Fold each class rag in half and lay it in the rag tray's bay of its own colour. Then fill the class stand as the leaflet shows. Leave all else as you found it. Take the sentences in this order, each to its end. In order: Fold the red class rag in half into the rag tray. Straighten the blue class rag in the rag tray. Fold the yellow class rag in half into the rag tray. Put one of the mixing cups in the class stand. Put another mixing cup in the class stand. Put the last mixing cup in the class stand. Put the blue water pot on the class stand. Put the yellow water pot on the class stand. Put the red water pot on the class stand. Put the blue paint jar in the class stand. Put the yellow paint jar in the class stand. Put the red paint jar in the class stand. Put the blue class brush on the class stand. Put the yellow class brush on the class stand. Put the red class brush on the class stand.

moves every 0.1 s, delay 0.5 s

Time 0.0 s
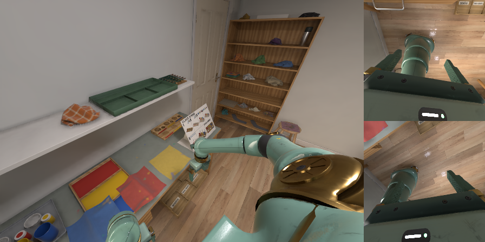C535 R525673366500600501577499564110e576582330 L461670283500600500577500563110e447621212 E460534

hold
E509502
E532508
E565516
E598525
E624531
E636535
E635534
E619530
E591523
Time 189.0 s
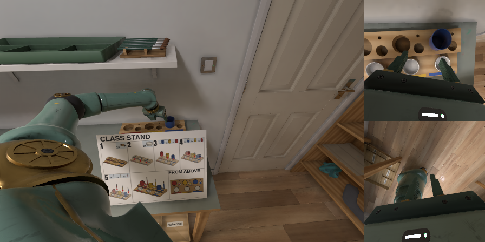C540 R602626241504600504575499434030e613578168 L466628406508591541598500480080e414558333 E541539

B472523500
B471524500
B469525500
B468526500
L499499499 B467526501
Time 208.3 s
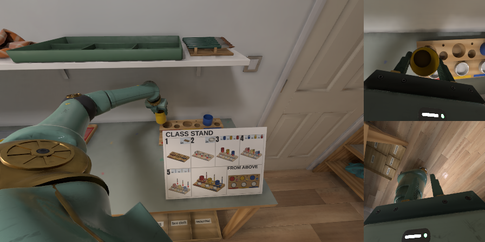C540 R602626241504600504575499434030e614578168 L468623416508591541598500480062e421561336 E541539

B517486500
B516487500
B515488500
B514489500
B514490500
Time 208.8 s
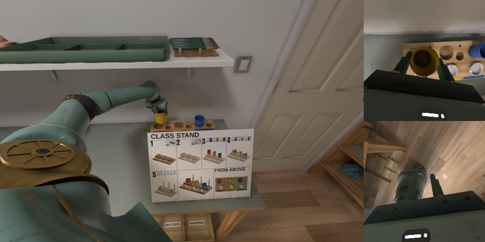C540 R602626241504600504575499434030e613578168 L468623416508591542598500480062e421561336 E541539

B513491500
B511491500
B510491500
B510492500
B509494500
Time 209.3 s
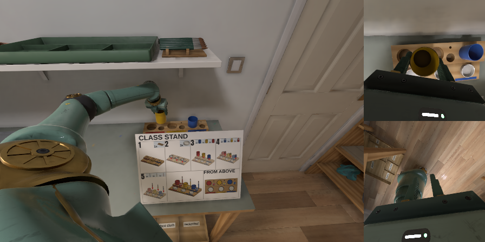C540 R602626241504600504575499434030e614578169 L468623416508591542598500480062e422561336 E541539

B507495500
B506495500
B505496500
B504497500
B504497500
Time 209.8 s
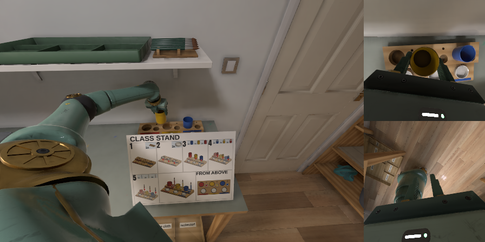C539 R602626241504600504575499434030e614578169 L468622416508591542598500480062e421561337 E541539

hold
B501499500
hold
hold
hold
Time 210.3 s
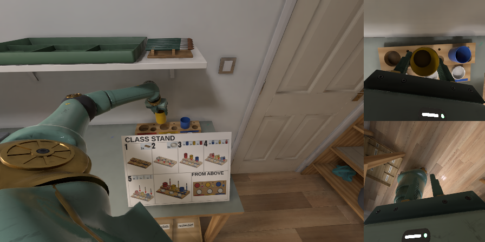C539 R602626241504600504575499434030e613578168 L468622416508591542598500480062e420561336 E541539

L506511502
L510521503
L508523502
L503518501
L500513500
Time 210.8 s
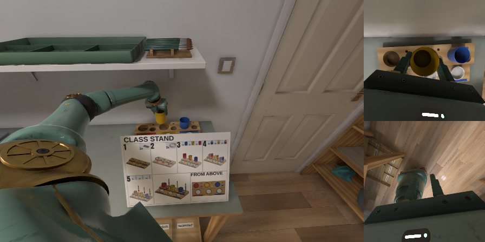C540 R602626241504600504575499434030e613578168 L468623416508591542598500480062e421561336 E541539

L500510499
L500505499
hold
hold
L499500499
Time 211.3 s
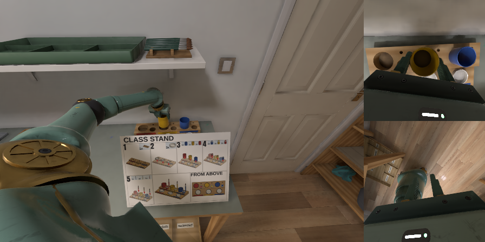C540 R602626241504600504575499434030e613578168 L471633417508591541598500480062e426566337 E541539

L499501499
L500503499
L500504500
L500505500
L499505499
L499504499
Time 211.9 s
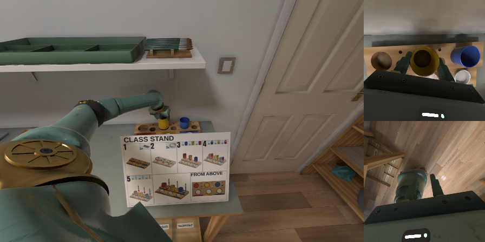C540 R602626241504600504575499434030e613578168 L471635417508591542598500480062e426567337 E541539

L500503500
hold
hold
hold
L500501499
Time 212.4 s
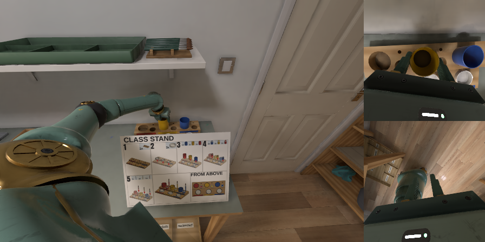C540 R602626241504600504575499434030e613578168 L471637417508591542598500480062e427568337 E541539

L500503499
L500506500
L500508500
L499509500
L500509500
L500507499
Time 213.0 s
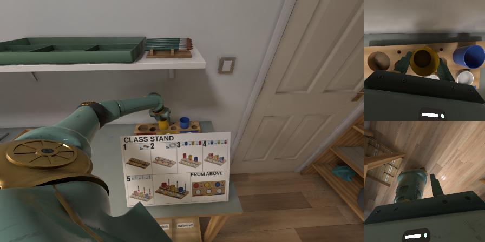C540 R602626241504600504575499434030e613578168 L471638417508591542598500480062e427568337 E541539

L500504499
L499503499
hold
hold
L499502500
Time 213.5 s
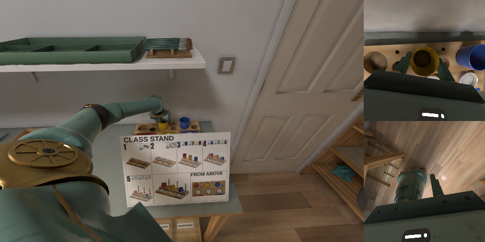C540 R602626241504600504575499434030e613578168 L471643417508591541598500480062e429570337 E541539

L499501500500500500518
L499500500
L500499500
hold
L500498499
hold
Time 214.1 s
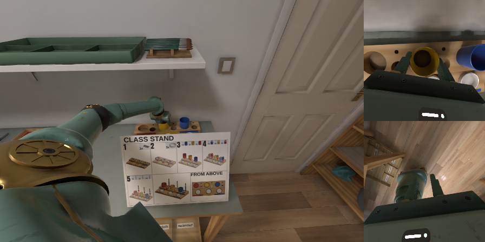C539 R602626241504600504575499434030e613578169 L471643417508590542598500480062e429571337 E541539

L499497500
L500486500
L500474500
L500469500
L500470499
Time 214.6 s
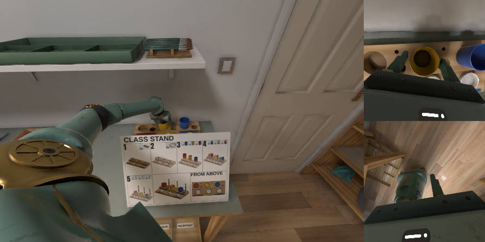C540 R602626241504600504575499434030e613578168 L471643417508590542598500480080e429570337 E541539

L498481499499499500500
L497493498499498500500
L493498497500496500500
L489499496500494500500
L486499494500492500500
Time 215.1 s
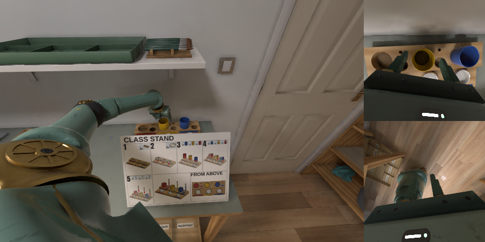C540 R602626241504600504575499434030e613578168 L471632417509590542598500480080e426567337 E541539

L482499493500490500500
L480498491500488500500
L478498490500487500500
L476499490500486500500
L473500489500484500500
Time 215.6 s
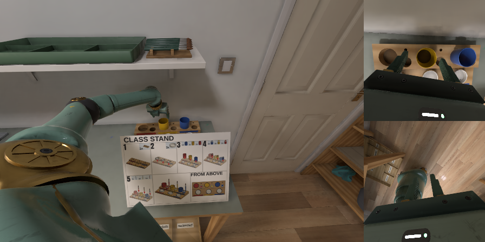C540 R602626241504600504575499434030e613578168 L466629415505591542599500489080e421563336 E541539

L471499489499483500500
L470499488499483500500
L470500487500483500500
L470500486500482500500
L469499486499481500500
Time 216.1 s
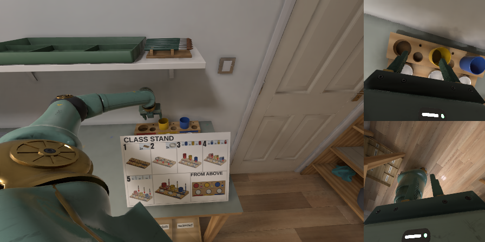C540 R602626241504600504575499434030e613578168 L454628410494590542599500515080e413559332 E541539

L469499486499481500500
L469499486500481501500
L469499486500482501500
L470499486500482500500
L471499486499482500500
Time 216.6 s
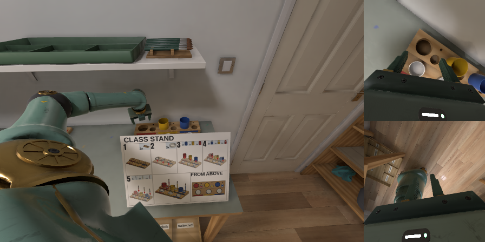C540 R602626241504600504575499434030e613578168 L439628404482591538590500544080e408555329 E541539

L473499487499483500500
L474500488500484500500
L475500489500486500500
L477500489500487500500
L480499490500488500500
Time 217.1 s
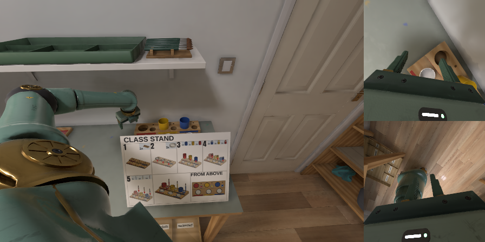C540 R602626241504600504575499434030e613578168 L423628396469591529569500573080e402549326 E541539

L483499491500489500500
L485499493499491500500
L488500494499493500500
L492500496500495500500
L495499498500497501500
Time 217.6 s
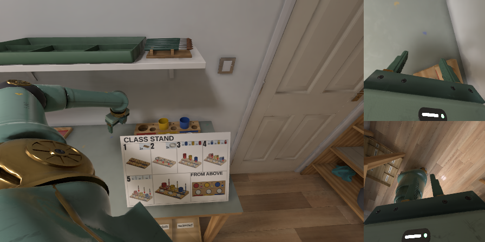C540 R602626241504600504575499434030e613578168 L408628389462591519544500590080e399544323 E541539

hold
L500500499
hold
hold
hold
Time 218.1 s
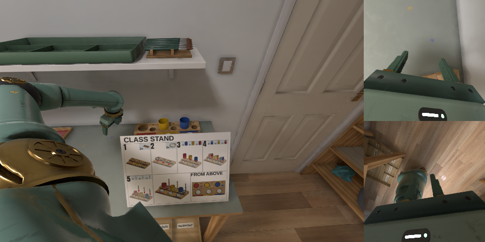C540 R602626241504600504575499434030e613578168 L403628387460591514533500594080e398543322 E541539

B499501500
B498502500
B496503500
B495505500
B493506500
B491507500
B490509500
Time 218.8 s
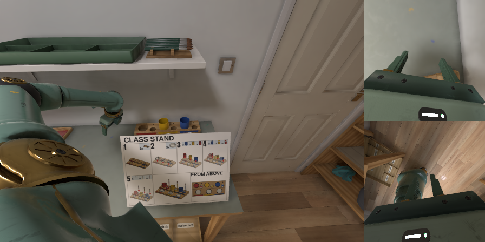C540 R602626241504600504575499434030e613578168 L402628387460590513533501594080e398543322 E541539

B489511500
B487512500
B485513500
B484514500
B483516500
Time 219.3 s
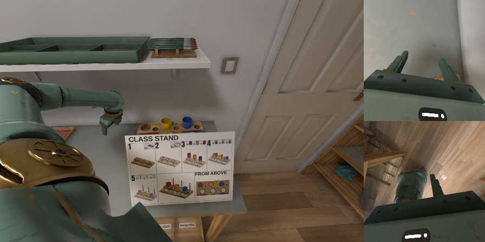C539 R602626241504600504575499434030e613578169 L402628387460590514533501594080e398543322 E541539

B481517500
B480518500
B479520500
B477521500
B476522500
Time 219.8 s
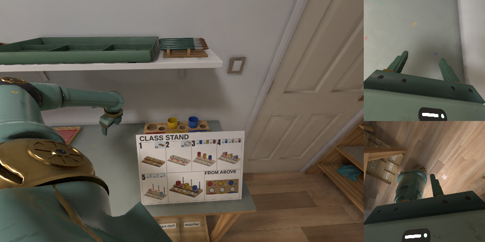C539 R602626241504600504575499434030e615578169 L403628387460590514533500594080e399543322 E541539

B475523501
B473524501
B472525500
B471526500
B470527500
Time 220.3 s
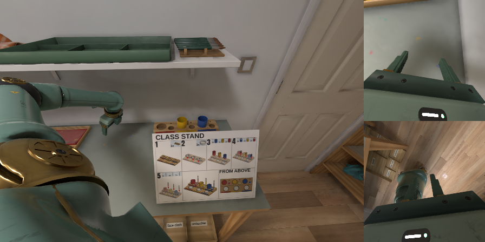C540 R602626241504600504575499434030e615578168 L403628387460590513533501594080e400543322 E541539

B470528500
B469528500
B467529500
B466530500
B466531500
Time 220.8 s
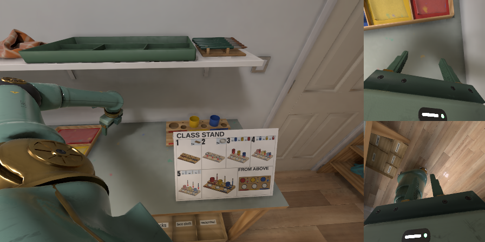C540 R602626241504600504575499434030e615578169 L403628387460590513533501594080e400543322 E541539

B465532500
B465532500
B464532501
B463533501
B463534500
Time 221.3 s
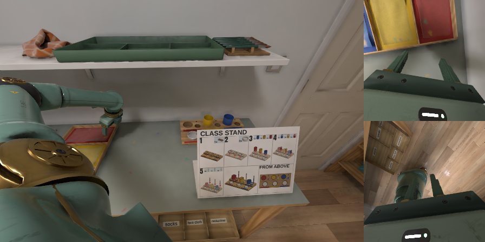C539 R602626241504600504575499434030e616578169 L403628387460590514533500594080e401543322 E541539

B463534500
B462534500
B462535500
B462535500
B461535500
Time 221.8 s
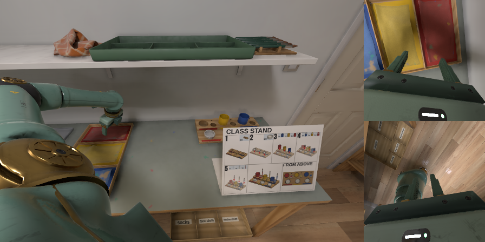C539 R602626241504600504575499434030e616578169 L403628387460590514533500594080e401543322 E541539

B461535500
B461535500
B462534501
B462534501
B462535500
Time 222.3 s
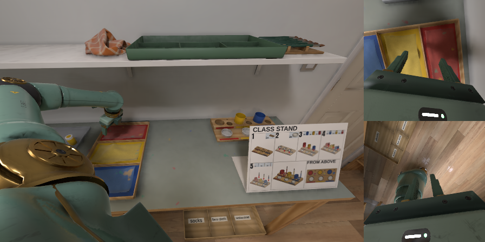C540 R602626241504600504575499434030e616578169 L403628387460591513533501594080e401543322 E541539

B462535500
B462534500
B462534500
B463533500
B464533500
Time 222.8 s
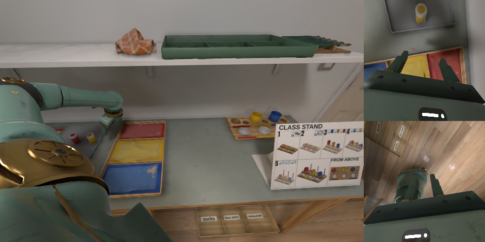C540 R602626241504600504575499434030e616578169 L402628387460590513533501594080e401543322 E541539

B464533500
B465532500
B466531500
B466530500
B466530501
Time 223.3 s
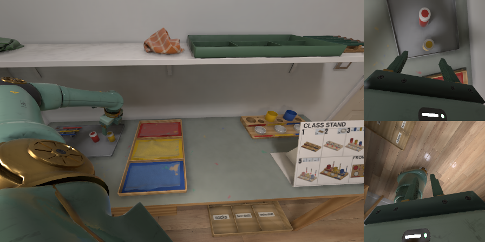C540 R602626241504600504575499434030e616578169 L403628387460591514533500594080e401543322 E541539

B468529501
B469528500
B470528500
B471527500
B471525500
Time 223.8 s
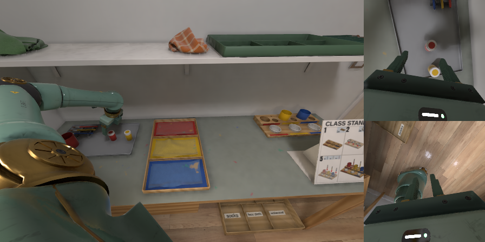C540 R602626241504600504575499434030e616578169 L403628387460590513533501594080e401543322 E541539

B472524500
B474524500
B475523500
B477521500
B478520500
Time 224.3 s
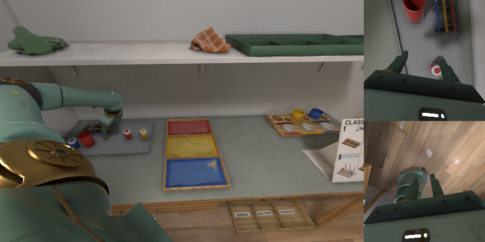C540 R602626241504600504575499434030e614578168 L403628387460591513533501594080e398543322 E541539

B479519500
B480518500
B482517500
B483515500
B484514500
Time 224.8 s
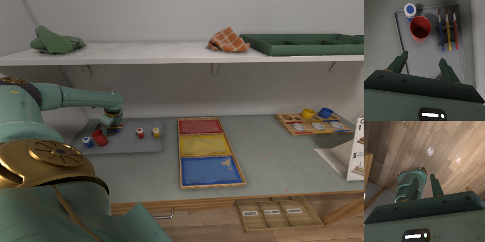C540 R602626241504600504575499434030e615578168 L403628387460591513533501594080e400543322 E541539

B486513500
B488511501
B489510501
B490509500
B492507500
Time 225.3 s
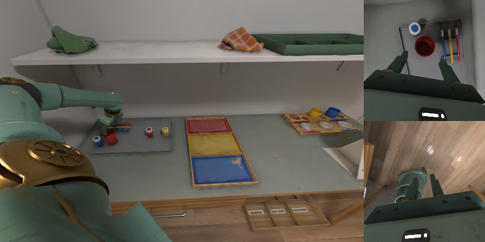C540 R602626241504600504575499434030e615578168 L403628387460591513533501594080e399543322 E541539

B494505500
B495504500
B497503500
hold
hold
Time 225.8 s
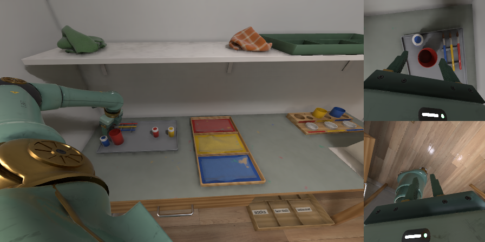C540 R602626241504600504575499434030e614578169 L403628387460591513533501594080e399543322 E541539

hold
hold
hold
L506512507
L511523514
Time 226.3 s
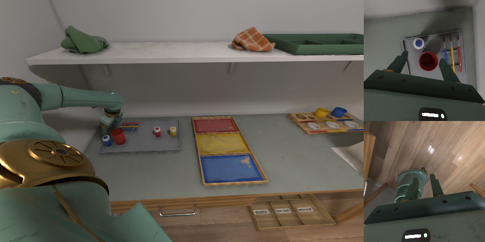C540 R602626241504600504575499434030e614578168 L403628387460591513533501594080e398543322 E541539

L508526511500501500500
L503522504
L500519499
L500516499
L499512500
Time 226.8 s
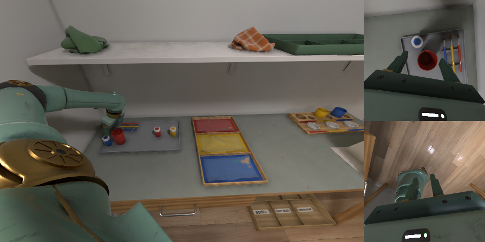C539 R602626241504600504575499434030e614578169 L404631389460591513533501594080e399545323 E541539

L500509500
hold
hold
hold
L500500500501500500494
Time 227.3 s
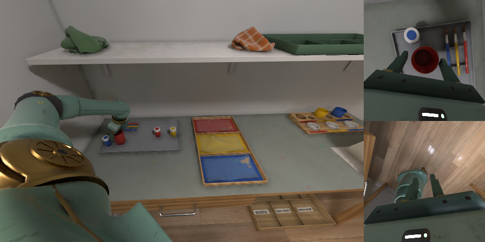C540 R602626241504600504575499434030e613578168 L406642391460591514534501594080e404554326 E541539

hold
L499499500500500500494
hold
L500499500500500500494
hold
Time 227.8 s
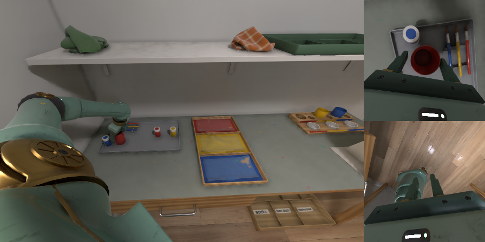C540 R602626241504600504575499434030e613578168 L406644391460591514534500594080e404555327 E541539

L500500500500500500494
hold
hold
hold
L500500499500500499494
